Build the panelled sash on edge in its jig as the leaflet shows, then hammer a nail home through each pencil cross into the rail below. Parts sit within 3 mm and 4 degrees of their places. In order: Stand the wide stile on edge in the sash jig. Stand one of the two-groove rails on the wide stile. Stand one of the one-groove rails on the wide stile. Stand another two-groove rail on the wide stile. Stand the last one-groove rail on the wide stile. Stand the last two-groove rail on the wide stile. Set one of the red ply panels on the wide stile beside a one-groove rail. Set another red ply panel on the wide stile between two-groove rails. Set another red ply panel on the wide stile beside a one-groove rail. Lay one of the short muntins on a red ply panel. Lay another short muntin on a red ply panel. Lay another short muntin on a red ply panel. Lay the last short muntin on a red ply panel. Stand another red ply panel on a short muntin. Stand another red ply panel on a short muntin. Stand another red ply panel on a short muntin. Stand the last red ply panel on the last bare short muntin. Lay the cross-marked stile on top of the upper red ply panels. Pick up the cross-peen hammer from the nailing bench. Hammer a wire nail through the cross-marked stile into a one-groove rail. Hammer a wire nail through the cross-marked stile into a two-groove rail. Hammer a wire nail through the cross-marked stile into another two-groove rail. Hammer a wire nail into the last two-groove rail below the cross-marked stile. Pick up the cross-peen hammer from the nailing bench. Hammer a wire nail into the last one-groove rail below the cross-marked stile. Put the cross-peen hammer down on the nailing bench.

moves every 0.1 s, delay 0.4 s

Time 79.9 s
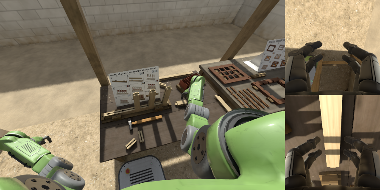C553 R599694378500600499518499402056t519464647i518536647m482536647r482464647e569618309 L332696284486599506475491596050t518533647i518467646m482467646r482533647e411633249 E486553

hold
Rt500503500i500497500m500497500r500503500
Rt500506500i500495500m500495500r500505500
Ri500495500m500495500r500505500
Rt500506500i500495500m500495500r500505500
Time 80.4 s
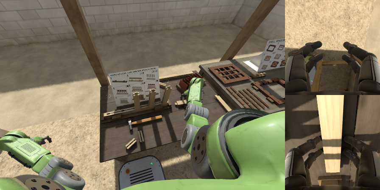C553 R599696378500600500518500402056t519464647i518536647m482536647r482464647e569619309 L332696284486599506475491596050t518533647i518467646m482467646r482533647e411633249 E486553

Rt500506500i500495500m500495500r500506500
Rt500506500i500495500m500495500r500506500
Rt500501500i500494500m500495500r500506500
Ri500498500m500499500r500506500
Rt500503499i500498499m500498499r500502499
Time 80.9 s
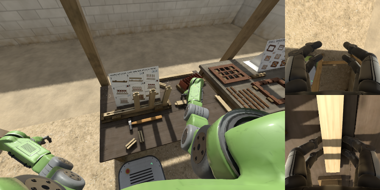C553 R599696378500600500518500402043t519472647i518530647m482530647r482470647e569618309 L332696284486599506475491596050t518533647i518467646m482467646r482533647e411633249 E486553

Rt500516495i500480493m500480494r500520493
Rt500528488i500463483m500463483r500536482
Rt500535483i500453474m500453474r500546474
hold
Rr500544475
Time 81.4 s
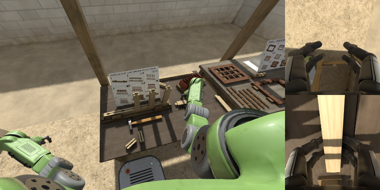C553 R599696378500600500518500402037t519474647i518527647m482527647r482474647e569619309 L332696284486599506475491596050t518533647i518467646m482467646r482533647e411633249 E486553

Rt499532484i500455475m500455475
R500501499
R500502498
hold
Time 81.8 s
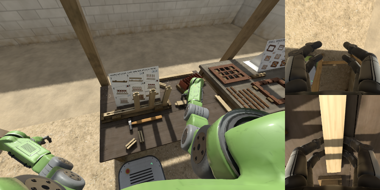C552 R599696378500600500518500402032t519478646i518526646m482525646r482478646e569618309 L332696284486599506475491596050t518533647i518467646m482467646r482533647e411633249 E486553

hold
R499488499
R497474501500499499500
R489462508501497495500
R478459514500494492500
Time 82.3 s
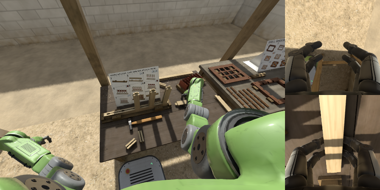C552 R599696378500600500518500402032t518477646i518526646m482526646r482477646e569618309 L332696284486599506475491596050t518533647i518467646m482467646r482533647e411633249 E486553

R467457521500492489500
R461455525500490487500
R458456525501489486500
R457456525502489486500
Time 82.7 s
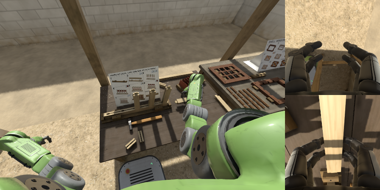C553 R594684381506600500522499402032t518477646i518526646m482526646r482477646e565617308 L332696284486599505475491596050t518533647i518467646m482467646r482533647e410633249 E486553

R456457523504489486500
R456457522505489486500
R454460519505489486500
R452461518506488487500
